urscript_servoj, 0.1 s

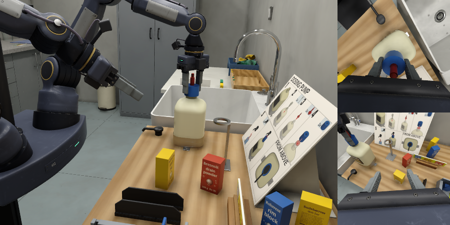R joints -61 -4 -34 131 -58 14 40, 421 -77 270, 69 39 -61, 48 -87 0, 66. L joints -23 36 -32 75 -2 72 135, 539 242 202, 0 0 -100, 66 75 0, 51. Torso joints 505. Base. Camera 618 -717 454, -15 93 -34, 98 17 3
servoj([-1.0566, -0.0761, -0.5970, 2.2923, -1.0117, 0.2393, 0.7057]) # right
rq_move(102) # right
servoj([-0.3966, 0.6206, -0.5594, 1.3098, -0.0397, 1.2618, 2.3647]) # left
rq_move(137) # left
set_torso([0.505])
set_base([0.000, 0.000, 0.0000])

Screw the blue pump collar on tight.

servoj([-0.3754, 0.6126, -0.5207, 1.3092, -0.0654, 1.2642, 2.2081]) # left
rq_move(159) # left
set_base([0.000, 0.000, 0.0003])
